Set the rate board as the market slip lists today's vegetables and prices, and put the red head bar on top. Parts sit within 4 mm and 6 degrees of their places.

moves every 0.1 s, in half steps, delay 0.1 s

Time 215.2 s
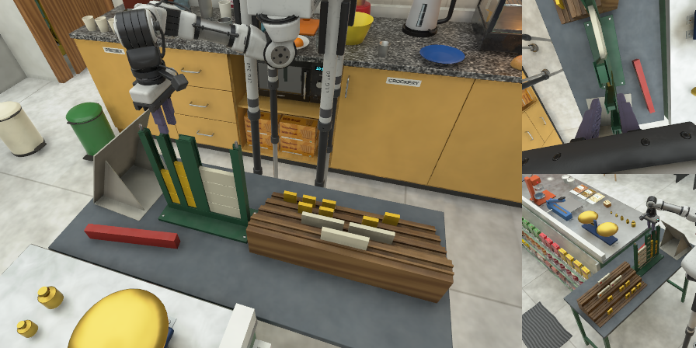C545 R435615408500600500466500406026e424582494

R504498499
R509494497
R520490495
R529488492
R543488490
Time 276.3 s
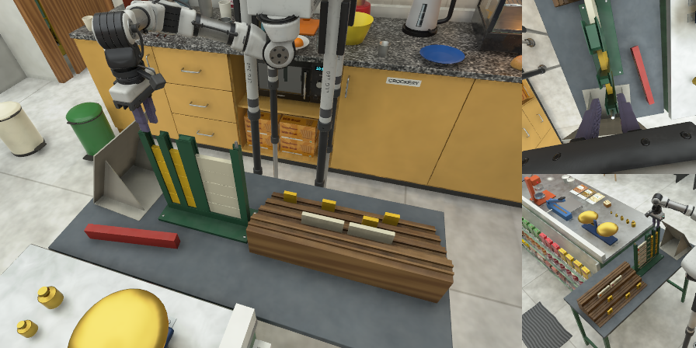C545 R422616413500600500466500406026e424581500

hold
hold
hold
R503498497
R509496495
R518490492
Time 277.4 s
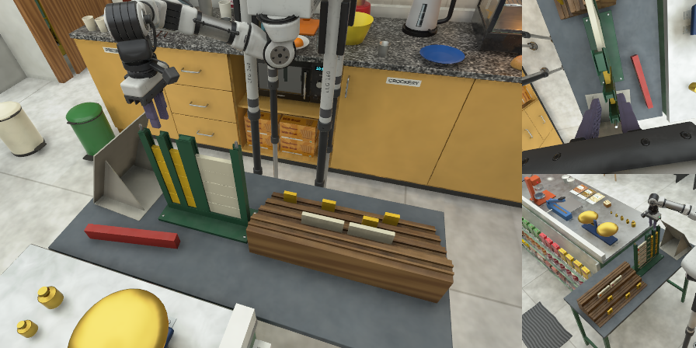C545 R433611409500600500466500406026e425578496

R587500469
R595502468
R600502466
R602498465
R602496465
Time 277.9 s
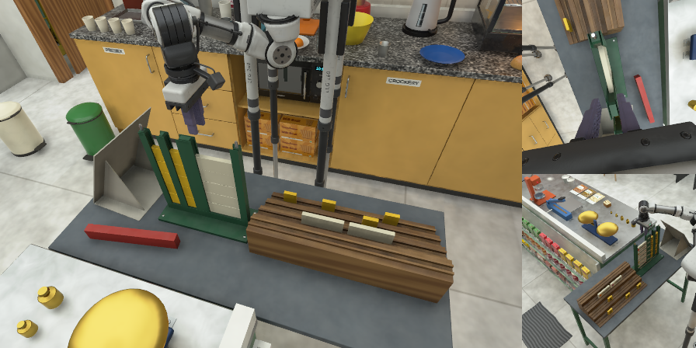C545 R457612401499600500466500406026e429575485

R605498467e526496434
R604500465e526510426
R601500462e534506425
R601502462
R602504465
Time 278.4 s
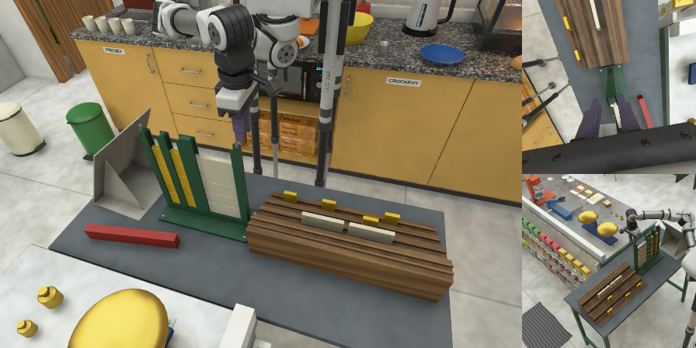C545 R485611391499600500466500406026e437574467

R597508467
R589516470
R579522471e537524441
R569528473e531536443
R561536475
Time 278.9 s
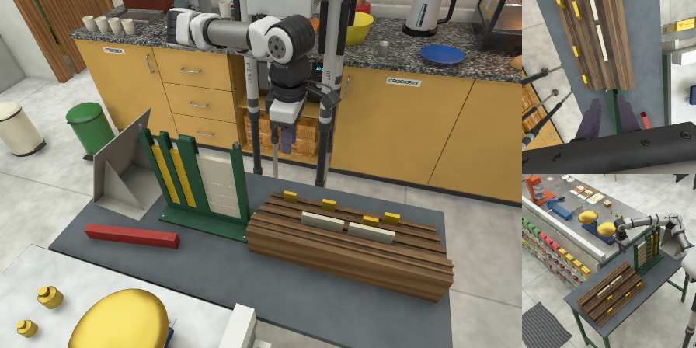C545 R508615383500600500466500406026e449574451

R554542480
R551546483
R546552487
R540560487
R534566488
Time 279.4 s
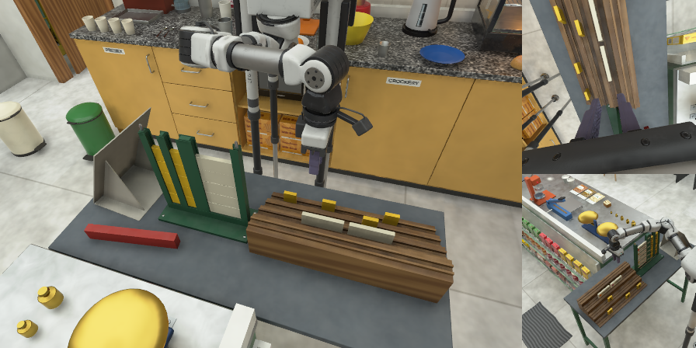C545 R522628378500600500466500406026e457580440

R528574490
R523584492
R515586493
R509582495
R504570499
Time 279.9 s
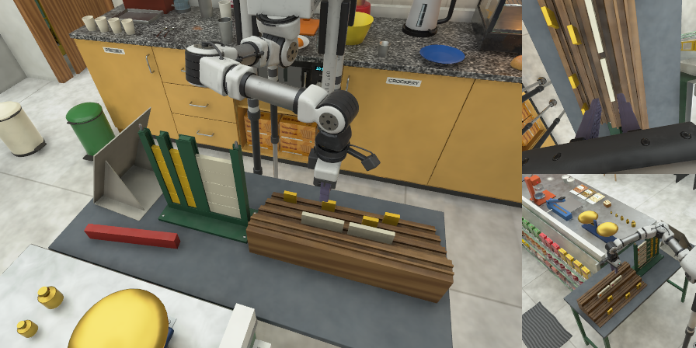C545 R528649376500600500466500406026e460589434

R501560502
R498548501
R498538501
R498524501
R498516501
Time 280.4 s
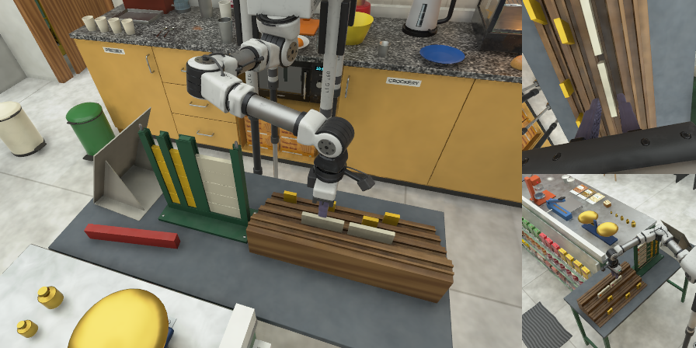C545 R528662376500600500466500406026e459597433

hold
hold
hold
Re501488502
Re508464504
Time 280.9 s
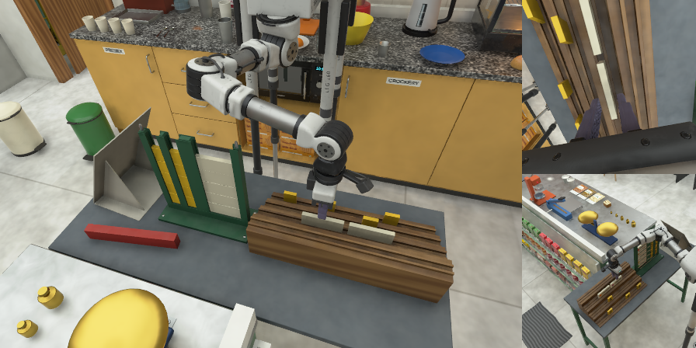C545 R528664376500600500466500406026e458598433

Re516442505
Re520436508
Re522438509
Re522444509
hold
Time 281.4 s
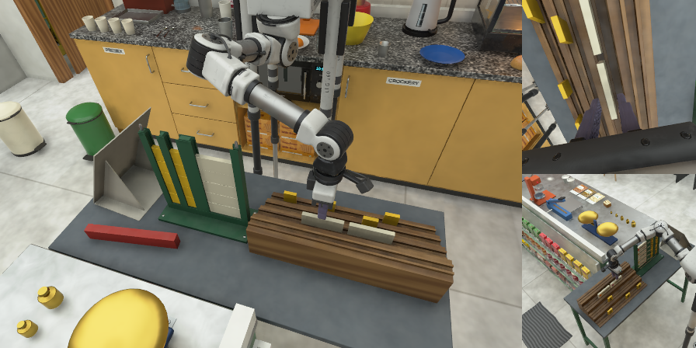C545 R528664376500600500466500406026e463584434

hold
hold
hold
hold
R501506502
R501514502e492520496
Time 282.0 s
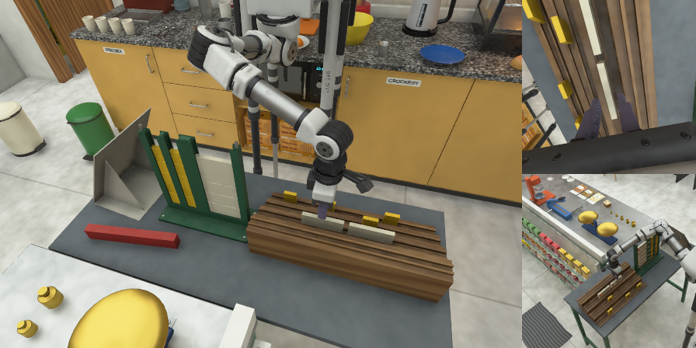C545 R528663376500600500466500406026e464580435

R501526502e489536491
R500536500e490538491
R500542500e497530491
R500542500e501522491
R500532500e501512496
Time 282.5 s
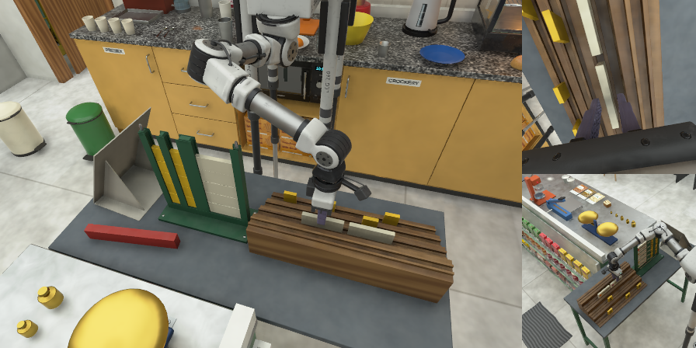C545 R528671376500600500466500406026e462588433

R500522500
hold
hold
R500500500500500500474
hold
hold
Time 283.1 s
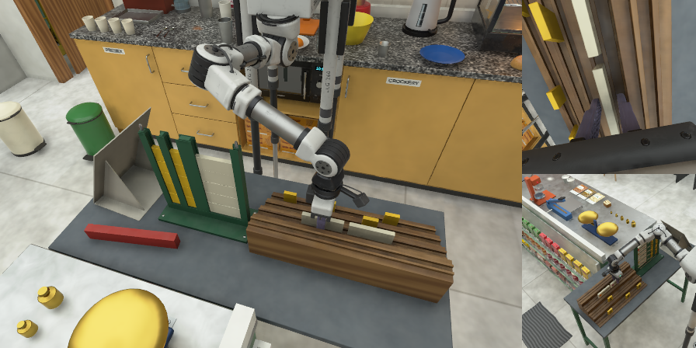C545 R528676376500600500466500406026e463590432

hold
hold
hold
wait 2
R500494500
R500490500
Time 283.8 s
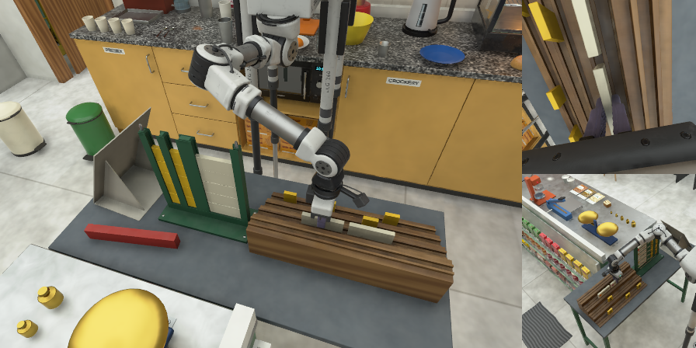C545 R528676376500600500466500406011e463590432

R497480499
R497472499
R497460499
R498452501
R498440501e489492510
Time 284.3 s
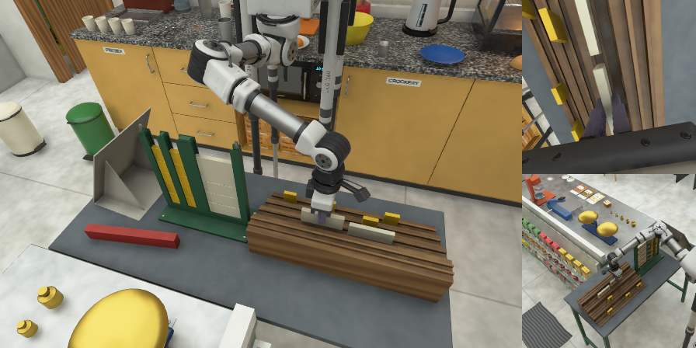C545 R528670376500600500466500406011e462587433

R497428503e485496511
R491418505e482494515
R481410506e479490520
R470410512e472496522
R461412515e468496525
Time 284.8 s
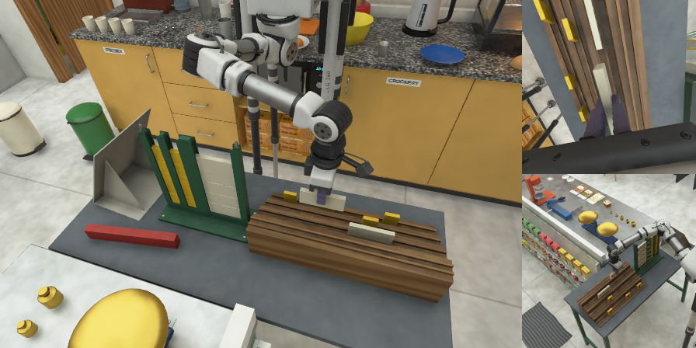C545 R526650377500600500466500406011e458584437

R449414519e467484534
R443416519
R441416520
R443414517
R440414516
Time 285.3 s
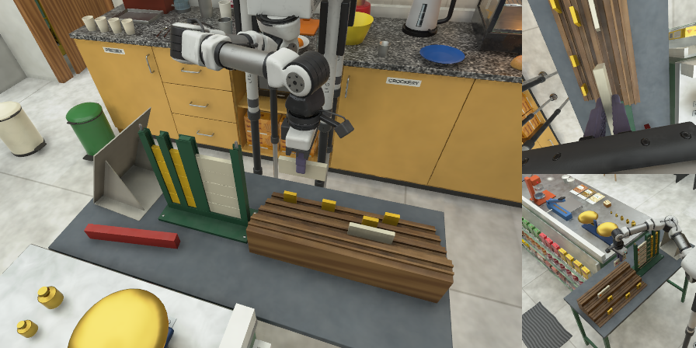C545 R512627382500600500466500406011e450579446

R436416517
R431428521
R430442524
R431454526
R431464526
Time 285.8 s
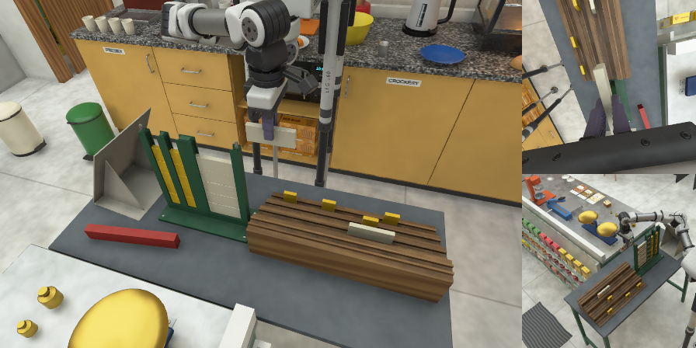C545 R495607387500600500466500406011e444572458

R429474526
R426484525
R424492524
R427498522
R439504520
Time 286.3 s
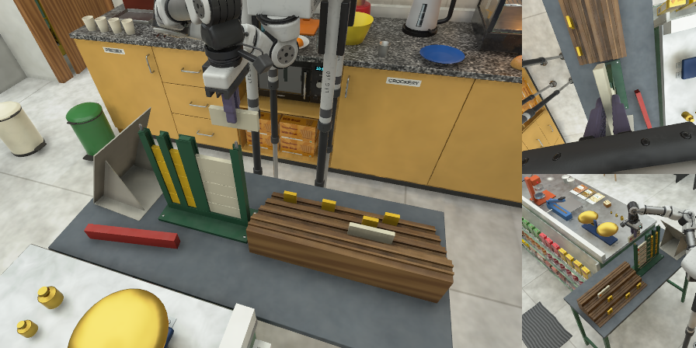C545 R476600394500600500466500406011e437572469

R451510519
R460518513
R470524510e488500527
R480534509e489500525
R487538506
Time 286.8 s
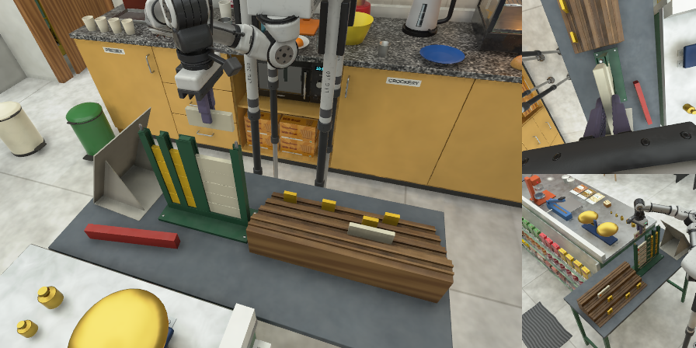C545 R463604398500600500466500406011e432575477

R492540503
R496536499
R500526500
R501514502
R500506500
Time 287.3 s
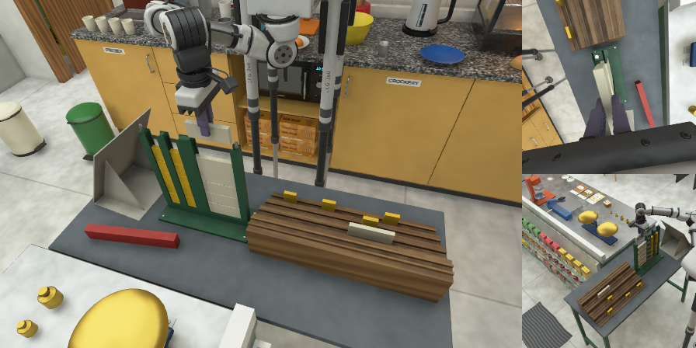C545 R461613399500600500466500406011e429578480

R500502500
hold
hold
hold
R500504500
R502510499
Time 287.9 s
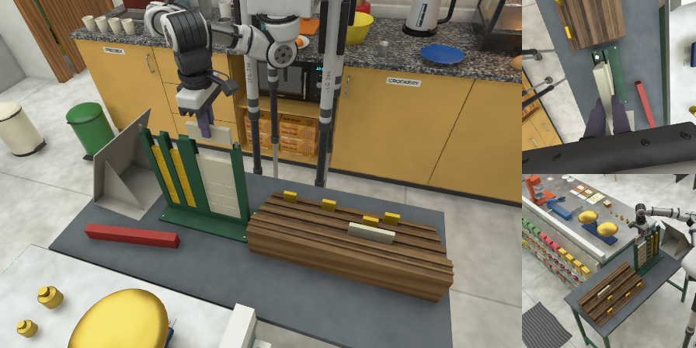C545 R461614399500600500466500406011e429578480

R500512500
R500512500
R500510500
R500510500
R500512500
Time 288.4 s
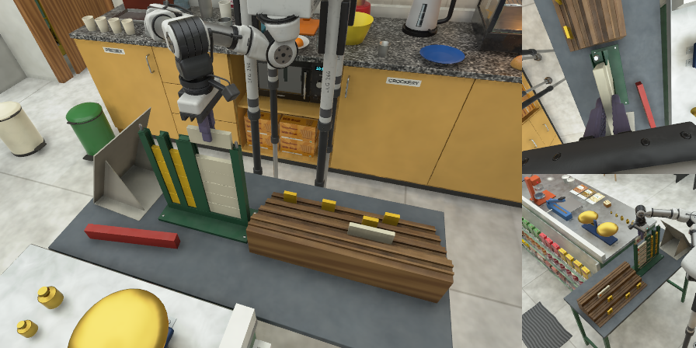C545 R461617399500600500466500406011e428580480

R500512500
R499512498
R499512498
R499512498
R499512498
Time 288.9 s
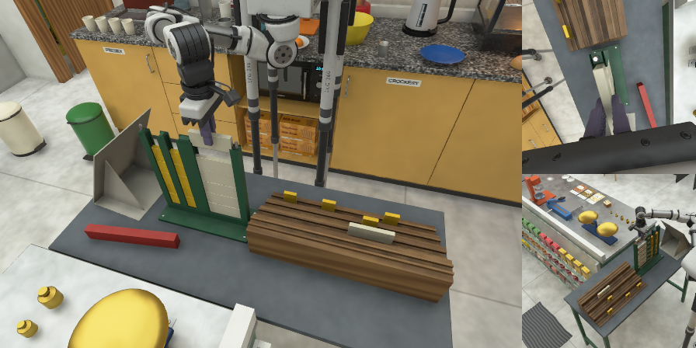C545 R461620399500600501466500406011e428581480

R499512498
R501512497
R501512497
R499512498
R499512498
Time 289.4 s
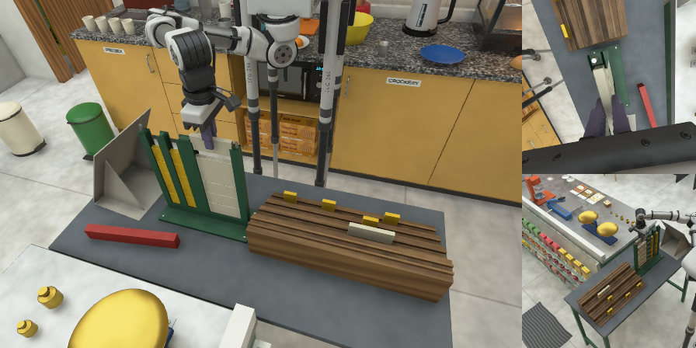C545 R461623399500600500466500406011e427582480

R499512498
R499512498
R499512498
R499512498
R499512498
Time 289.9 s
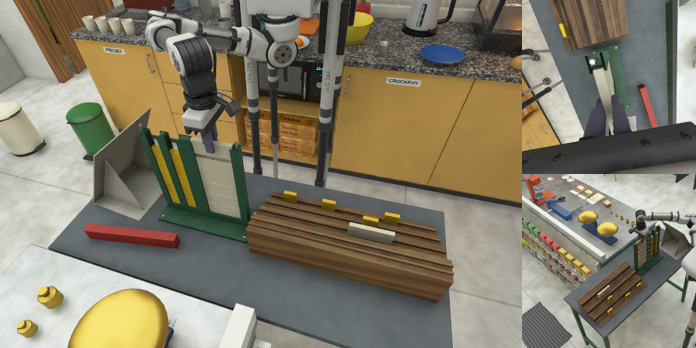C545 R461626399500600500466500406011e427584480

R499510498
hold
hold
R499500498500500500515
hold
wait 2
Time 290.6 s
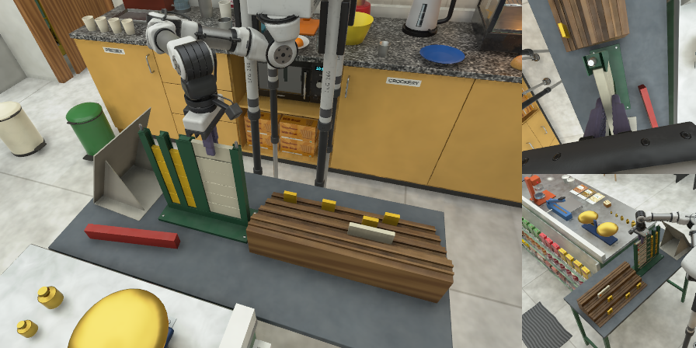C545 R461628399500600500466500406011e426585480

hold
hold
hold
R500498500
R500492500
R500478500
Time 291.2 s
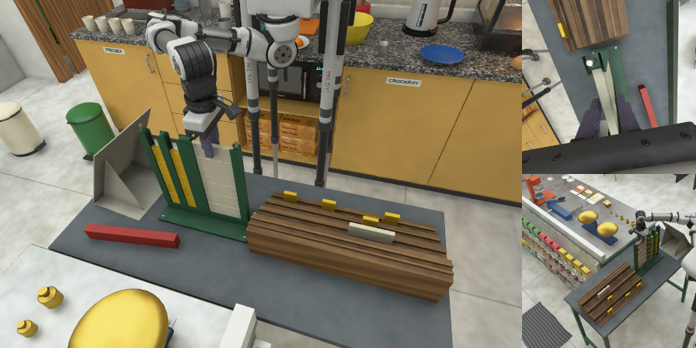C545 R461628399500600500466500406026e426585480

R502464499
R502456499
R500454500
R500462500
R499474498
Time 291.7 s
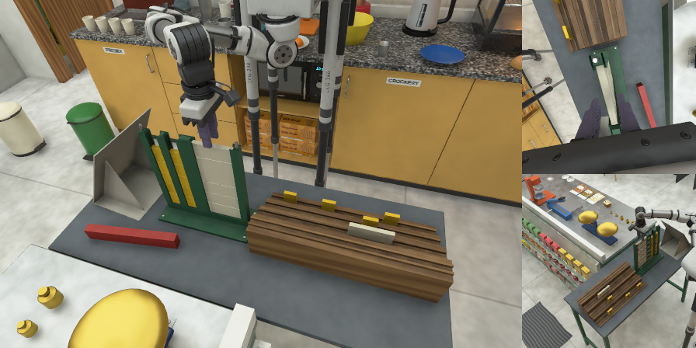C545 R462618399500600500466500406026e428580480

R499488498
R498496501
hold
hold
hold
